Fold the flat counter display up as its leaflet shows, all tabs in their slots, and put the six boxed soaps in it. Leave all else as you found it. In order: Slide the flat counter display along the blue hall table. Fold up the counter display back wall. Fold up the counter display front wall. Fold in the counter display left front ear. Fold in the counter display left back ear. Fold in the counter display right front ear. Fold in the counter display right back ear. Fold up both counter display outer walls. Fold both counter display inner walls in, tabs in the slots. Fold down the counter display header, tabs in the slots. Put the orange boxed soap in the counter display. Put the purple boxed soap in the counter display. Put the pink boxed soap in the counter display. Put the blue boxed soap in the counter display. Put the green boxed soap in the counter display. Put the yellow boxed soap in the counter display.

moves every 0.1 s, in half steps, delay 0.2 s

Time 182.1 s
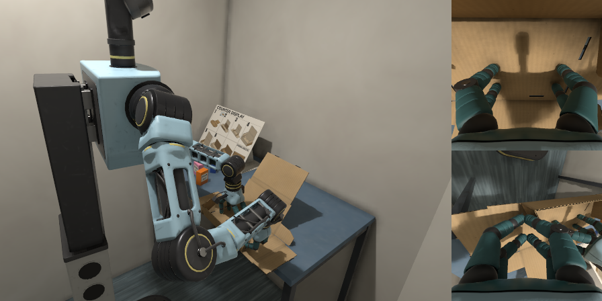C524 R529656425486590542441458569000t518491632i519504631m481507631r481493632e487596343 L517664464508600506441500581089t519554631i519449631m481447631r481553631e447598498

R469504527t500532476i500458460m500457459r500544458e496516522 Lt500499501
R482502513
R497500501m500458460r500543459 Li500494500
R518496481504500495500
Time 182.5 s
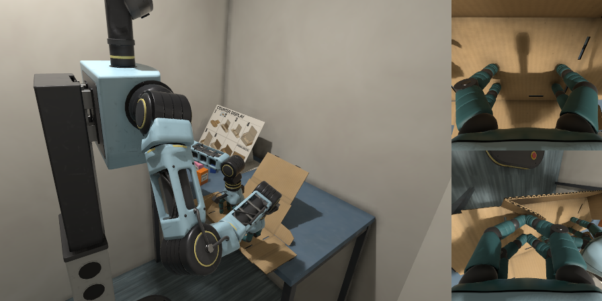C524 R524656431481591538444458571000t518494630i519503630m481505630r481496631e490600349 L517664464508600505441500581089t519553631i519448631m481447631r481553631e447598498

R534496461509500488500
R534504438513500481500
R525508422517500478500 Li500494500
R506502408515500478500e436450425 Li500493500
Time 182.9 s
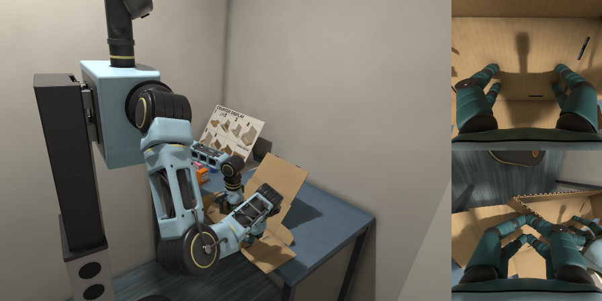C524 R527656427484590540442458570000t518494630i519503630m481504630r481496631e489599347 L517664464507600506441500581089t519553631i519448631m481447631r481553631e447598498

R495488404514500480500e431444427
R515474431507500488500 Li500493499
R549468465500502494500
R588466509494502500500 Lt501500500
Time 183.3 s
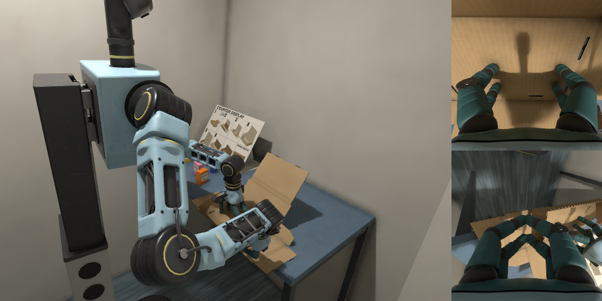C524 R529655413494587549437459566000t518494630i519503630m481504630r481496631e480592336 L517664464508600505441500581089t519553631i519447632m481447631r481553631e447598498

R617466546493502502500 Lt501500500i500495499
R647470587492502504500e633538601
R666474615492502504500e646538642
R652482619492502504500e632526654 Li500496499
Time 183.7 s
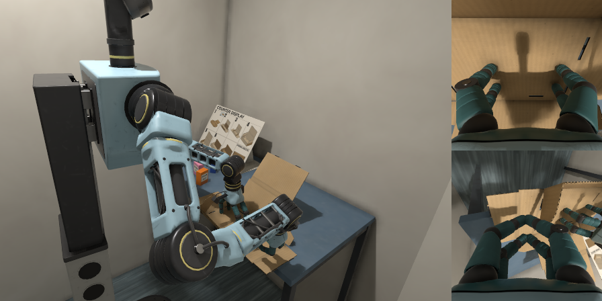C524 R543650415495588547438461568000t518494630i519503630m481504630r481496631e488590336 L517664464508600506441500581092t518553631i519446631m481447631r481553631e447598498

R625490606491500501500
R592502586492500499500
R568518570492502499500
R547558562491502501500 Li500497499
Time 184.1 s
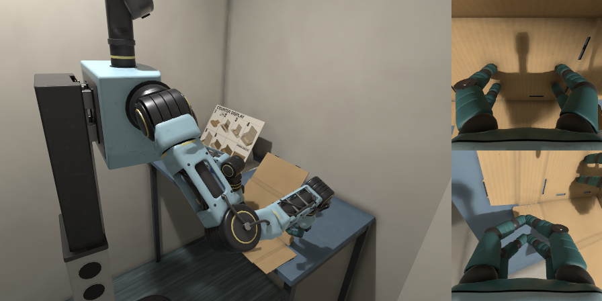C524 R567648433492590543439461569000t518494630i519503630m481504630r481496631e509595360 L517664464507600506442500581092t519554631i519445631m481447631r481553631e447598498

R529590554 Li500497500
R503580520494500500500 Li500498500
R478546479
R457510450
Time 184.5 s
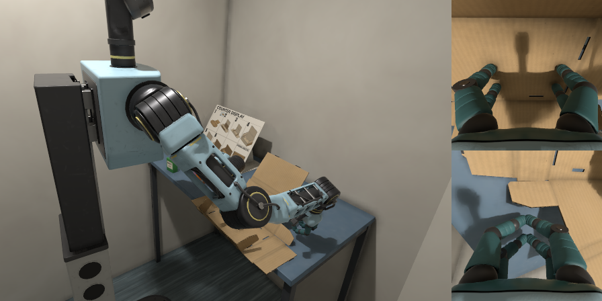C524 R575658442491591540440463571000t518494630i519503630m481504630r481496631e517594377 L517664464507600506442499581092t519554631i519445631m481447631r481553631e447598498

R444490443 Li500499500
R426482458
R412480478
R402478506 Li500499501
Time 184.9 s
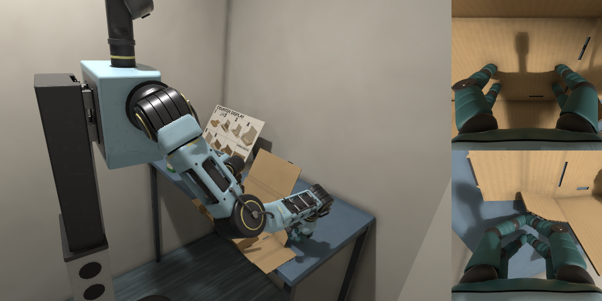C524 R569660435492592538440465572000t518494630i519503630m481504630r481496631e513596371 L517664464507600506441500581092t519554631i519445631m481447631r481553631e447598498

R400480529501500503500 Lt500498501
R411482544 Li500500501
R429486546
R448492547
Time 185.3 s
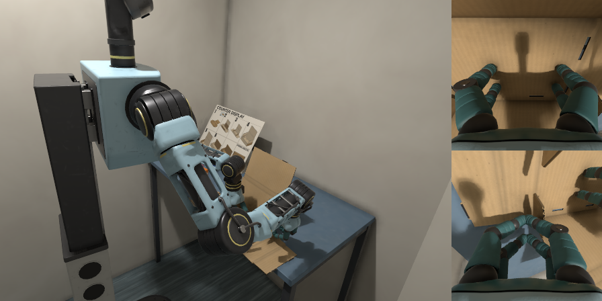C524 R554656436493592538440466572000t518494630i519503630m481504630r481496631e506598361 L517664464507600506441500581092t519554631i519445631m481447631r481553631e447598498

R463500548m500458460 Li500501501
R476506547 L496518505
R485508539
R492504522
